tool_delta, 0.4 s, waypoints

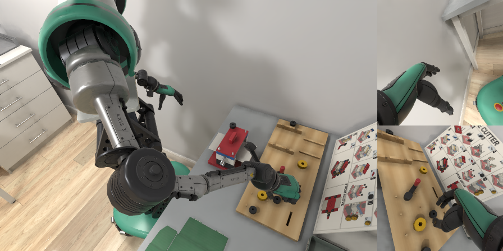R 225 740 370, 0 100 0, 99 0 13, 34, tips 15 22 124, 24 72 125, 6 71 125, -10 40 66, -21 39 59. L -176 835 954, 0 100 0, -97 0 -24, 96, tips 15 12 123, 21 -106 124, 4 -106 125, -13 -107 122, -28 -104 102. Base. Camera 1579, -7 72 69, 100 9 0

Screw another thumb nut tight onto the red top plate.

R501500529500500500501t500499500i500501500r500500500l500500500 L500500500 B500500500
